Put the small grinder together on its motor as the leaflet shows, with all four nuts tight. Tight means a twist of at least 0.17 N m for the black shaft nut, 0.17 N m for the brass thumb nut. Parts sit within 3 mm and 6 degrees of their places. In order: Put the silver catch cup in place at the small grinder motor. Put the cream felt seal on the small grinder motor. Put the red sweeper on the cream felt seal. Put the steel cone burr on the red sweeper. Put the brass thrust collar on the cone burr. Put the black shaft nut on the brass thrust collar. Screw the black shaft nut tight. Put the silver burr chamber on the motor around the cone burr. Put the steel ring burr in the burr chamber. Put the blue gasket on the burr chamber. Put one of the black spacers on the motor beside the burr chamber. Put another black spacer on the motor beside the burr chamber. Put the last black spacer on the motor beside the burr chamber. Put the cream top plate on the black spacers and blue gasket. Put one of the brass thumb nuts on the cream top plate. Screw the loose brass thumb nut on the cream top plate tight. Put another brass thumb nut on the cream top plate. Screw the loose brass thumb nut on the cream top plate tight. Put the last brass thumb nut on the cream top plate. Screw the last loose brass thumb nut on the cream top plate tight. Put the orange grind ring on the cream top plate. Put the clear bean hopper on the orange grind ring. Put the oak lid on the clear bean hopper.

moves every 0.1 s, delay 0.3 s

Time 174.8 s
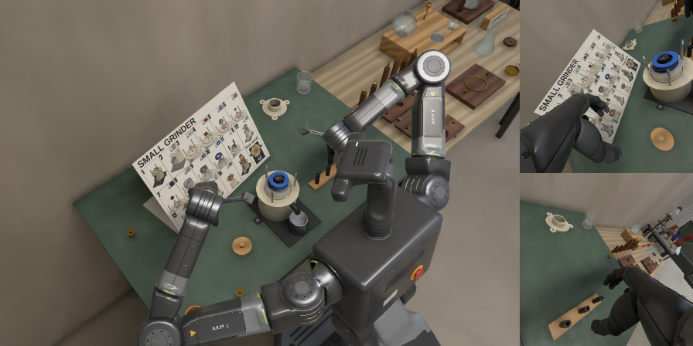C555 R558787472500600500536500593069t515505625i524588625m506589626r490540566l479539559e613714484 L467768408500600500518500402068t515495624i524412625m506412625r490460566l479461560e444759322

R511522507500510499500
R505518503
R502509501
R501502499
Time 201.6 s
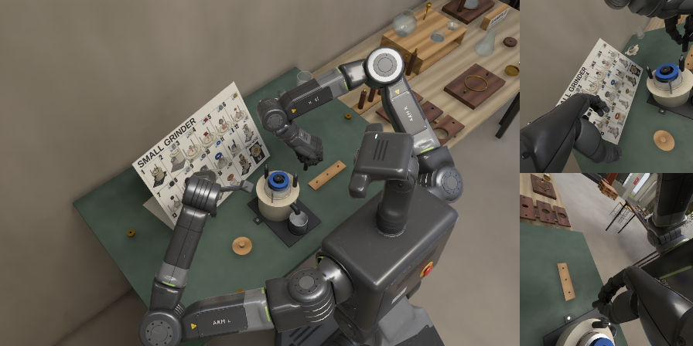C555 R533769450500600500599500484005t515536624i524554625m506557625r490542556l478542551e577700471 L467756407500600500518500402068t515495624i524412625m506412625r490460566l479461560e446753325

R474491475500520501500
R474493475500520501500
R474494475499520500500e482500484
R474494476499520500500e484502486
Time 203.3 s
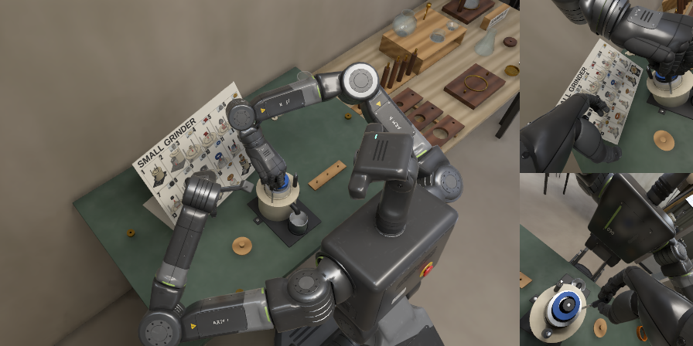C555 R507761427499600500570500428005t515536624i524554625m506557625r490543556l478542551e561703461 L467756407500600500518500402068t515495624i524412625m506412625r490460566l479461560e446753326

R502507500
R501512500t502511497m499494497
R501517500
R502521500
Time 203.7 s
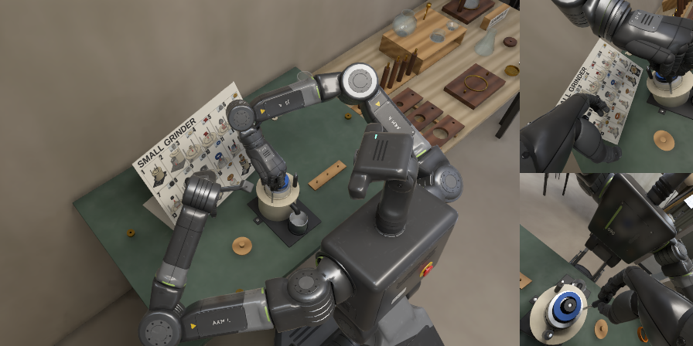C555 R508762427500600499570499428005t515536624i524554625m506557625r490543556l478542551e560704461 L467756407500600500518500402068t515495624i524412625m506412625r490460566l479461560e446753326

R502523500
R502524500
R501523499
R501519499
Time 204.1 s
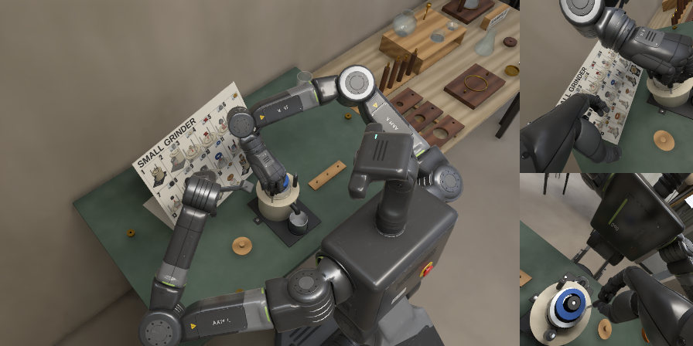C555 R507768427501600499570499428004t515536624i524554625m506557625r490543556l478542551e559707462 L467756407500600500518500402068t515495624i524412625m506412625r490460566l479461560e446753326

R501513500
R502507500
R502503500
hold
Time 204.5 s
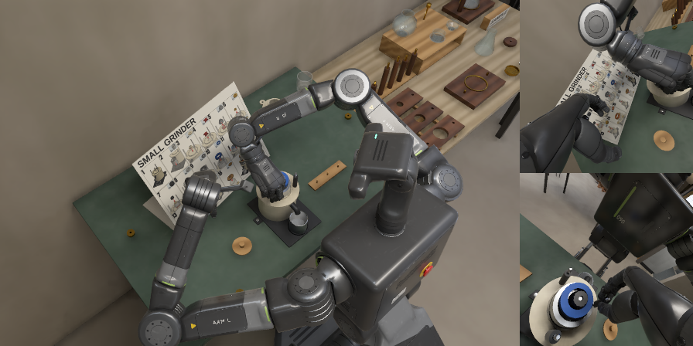C555 R507778427501600499570499428004t516536624i524554625m506557625r490543556l478542551e558711464 L467756408500600500518500402068t515495624i524412625m506412625r490460566l479461560e446753326

hold
Rt501508498i499495498m500496499
R501499500500499500500t500503499i500498499m500499499
Rt500499500i500501500m500501500
R501498500t500499500i500502500m500501500
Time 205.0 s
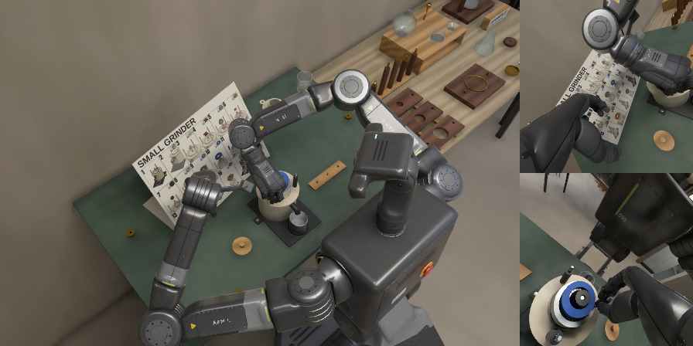C555 R508780427500600499570499428004t516536624i524554625m506557625r490543556l478542551e558712464 L467756407500600500518500402068t515495624i524412625m506412625r490460566l479461560e446753326

R502488500t500498500i499502500m500502500
R502478500t500498500i500502500m500503500
R502471500t500495500i500507500m500506500r500499501l500499501
R502473499501501501500t500495500i500509500m500506500r500497503
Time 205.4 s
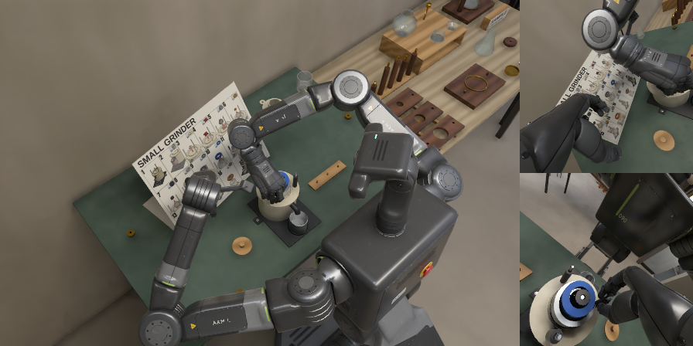C555 R507780427501600499570499429008t515534625i524555626m506558625r490543556l478542551e558713464 L467756407500600500518500402068t515495624i524412625m506412625r490460566l479461560e446753326

R501482499m500504500r500498506l501498505
Ri500503500
Rm501500500r500500503
Rr500500502l500500502
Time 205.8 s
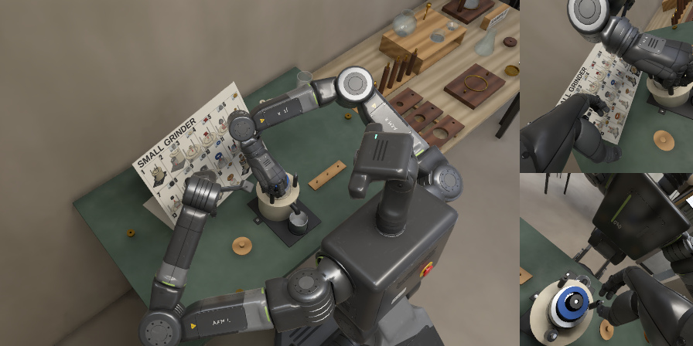C555 R508772427500600499570499429015t515531625i524560625m506562625r490542556l478541551e559708463 L467756407500600500518500402068t515495624i524412625m506412625r490460566l479461560e446753326

Rr500500502l500500502
R502499501500497500500t500495500i500505500m500505500
R503499502500491500500t500490500i500511500m500511500r500500502l500500502
R503499504500486500500t500485500i500516500m500515500r500500502
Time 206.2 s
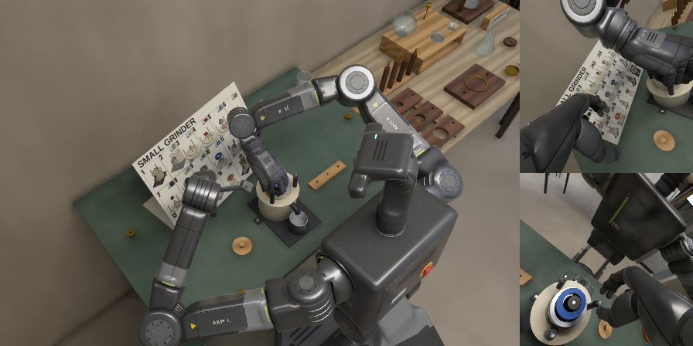C555 R507769427500600500570500428022t515528625i524565625m507565625r490540562l479539556e560707463 L467756408500600500518500402068t515495624i524412625m506412625r490460566l479461560e446753326

R503499505500482500500t500483500i500517500m500517500r500500502l500500502e492507496
R503499505500481500500t500485500i500514500m500515500e491513499
R504499505500480500500m500509500e491516501
R504499505500480500500e492516501
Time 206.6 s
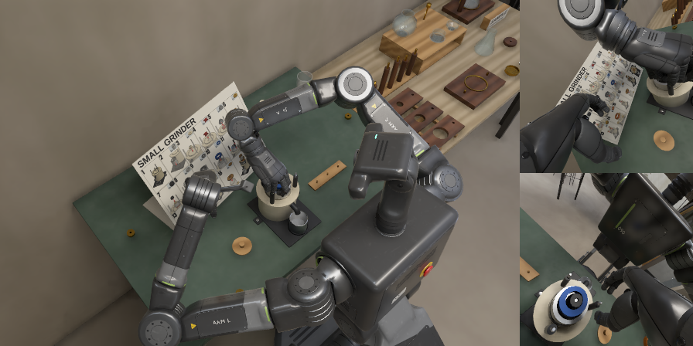C555 R508769428500600500577500436041t515520625i524575626m507575625r490540565l478539558e558708462 L467756407500600500518500402068t515495624i524412625m506412625r490460566l479461560e446753326

R504499505500480500500e492515500
R504500505501480500500e492514499
R503499505501480500500e495506497
R503499505500480500500e497494493
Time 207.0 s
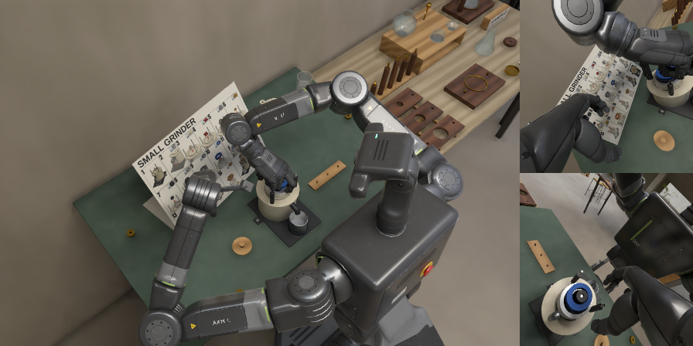C555 R509769430500600499592500461069t515505625i524589626m507589625r490540566l478539560e556713462 L467756408500600500518500402068t515495624i524412625m506412625r490460566l479461560e446753325

R504498505500480500500e498487491
R505500505500480500500e498485490
R504499505501480500500e499487491
R503499505500480500500e501488493
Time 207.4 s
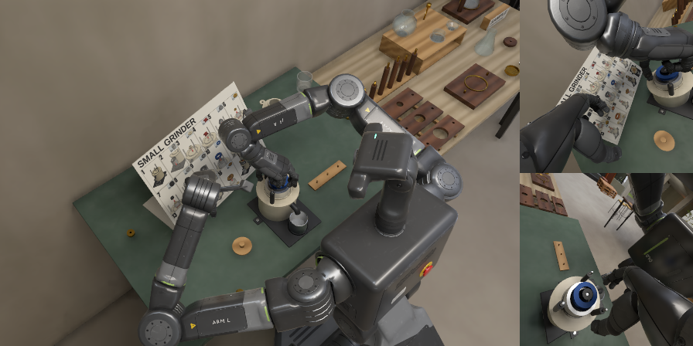C555 R509769433500600499599500487070t515504625i524589626m507589625r490540566l478539560e554715461 L467756408500600500518500402068t515495624i524412625m506412625r490460566l479461560e446753326

R503499505500480500500e501491495
R503499505500480500500e502493497
R504499505501481500500e502494498
R504499506500480500500e503495500
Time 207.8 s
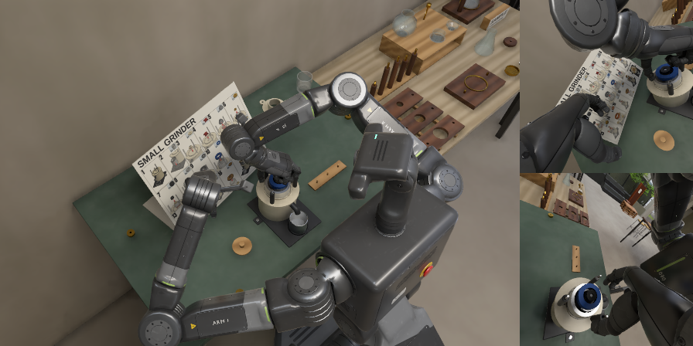C555 R510769435500600500599500515070t515504625i524589626m507589625r490540566l478539560e554710458 L467756407500600500518500402068t515495624i524412625m506412625r490460566l479461560e446753326

R504498506500480501500
R504500505500480501500
R503500505500480500500
R503501505500481500500
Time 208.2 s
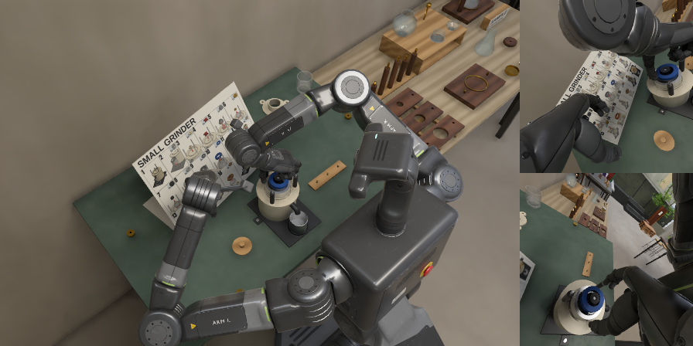C555 R511769437500600500591500541070t515504625i524589626m507589625r490540566l478539560e555707458 L467756407500600500518500402068t515495624i524412625m506412625r490460566l479461560e446753326

R503503505500481500500
R504507504501484500500
R503514502500489500500
R502515501500494500500
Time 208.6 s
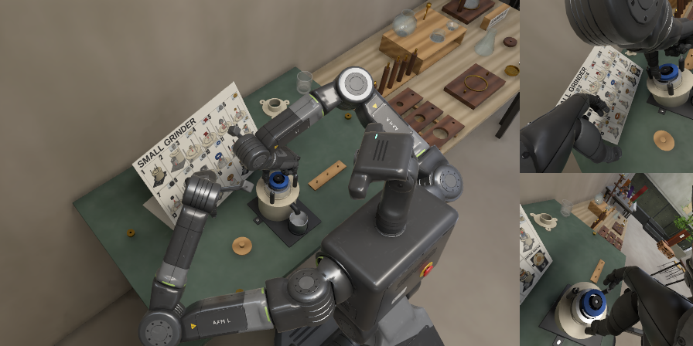C555 R512769439500600499577500563070t515504625i524589626m507589625r490540566l478539560e557707460 L467756407500600500518500402068t515495624i524412625m506412625r490460566l479461560e446753326

R502509501
R501503500
hold
hold
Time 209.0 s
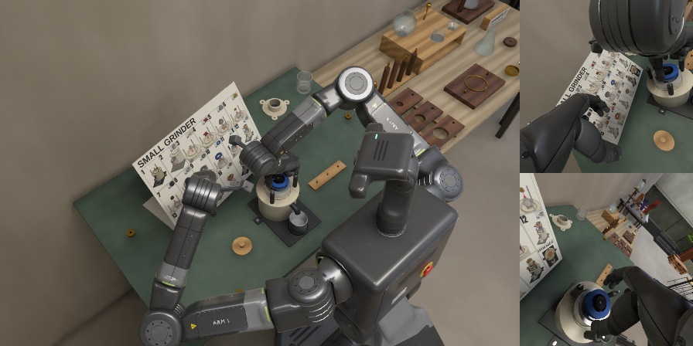C555 R513774440500600500568500573070t515504625i524589626m507589625r490540566l478539560e558708461 L467756407500600500518500402068t515495624i524412625m506412625r490460566l479461560e446753325

R502499500
hold
R501500500
R499504500
R497508499e494510500
R497507499e495514503
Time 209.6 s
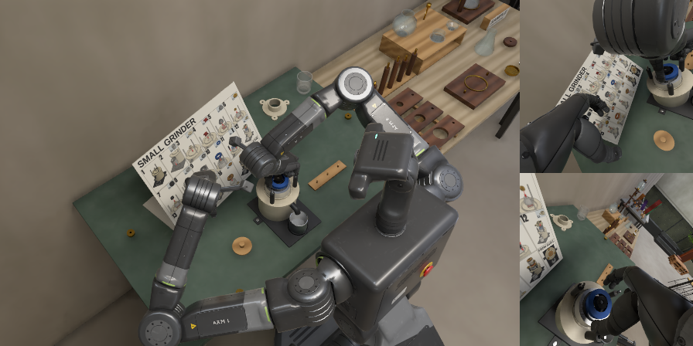C555 R513775440500600500568500573070t515504625i524589626m507589625r490540566l478539560e558709462 L467756407500600500518500402068t515495624i524412625m506412625r490460566l479461560e446753325

R498503498e494514502
R499500498
R499499498
hold
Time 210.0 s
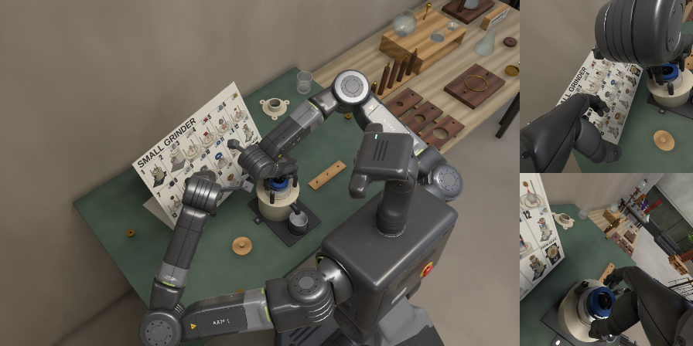C555 R511778439500600500568500574070t515504625i524589626m507589625r490540566l478539560e556712462 L467756407500600500518500402068t515495624i524412625m506412625r490460566l479461560e446753326

hold
R503499501
R504499502
R504499502
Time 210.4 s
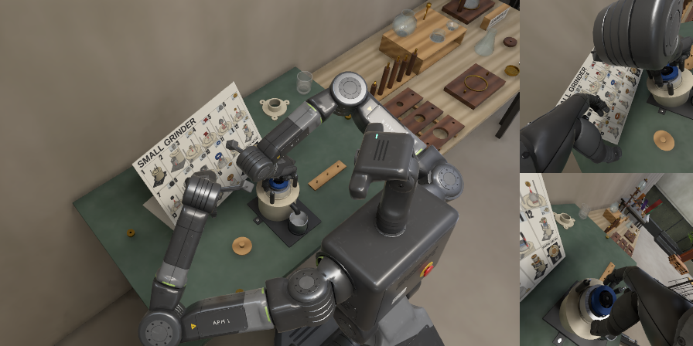C555 R510778439500600500568500573070t515504625i524589626m507589625r490540566l478539560e555714462 L467756407500600500518500402068t515495624i524412625m506412625r490460566l479461560e446753325

hold
hold
hold
R500499498
